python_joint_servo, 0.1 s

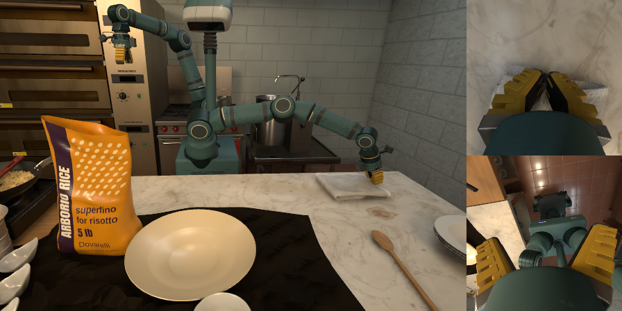R joints -44 19 6 77 -15 99 49, 390 48 448, 0 0 -100, 0 -100 0, 87. L joints -2 -71 -125 42 -48 54 38, -655 404 25, -38 0 -93, 0 100 0, 3. Torso joints 128. Camera 5 1302 490, -8 -93 -36, -100 8 2
right.servo_j([-0.759, 0.333, 0.105, 1.341, -0.262, 1.736, 0.855])
right.gripper.move(0.087)
left.servo_j([-0.026, -1.238, -2.184, 0.741, -0.845, 0.934, 0.665])
left.gripper.move(0.003)
torso.move(0.128)

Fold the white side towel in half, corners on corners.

left.servo_j([-0.027, -1.240, -2.184, 0.741, -0.846, 0.932, 0.665])
left.gripper.move(0.037)
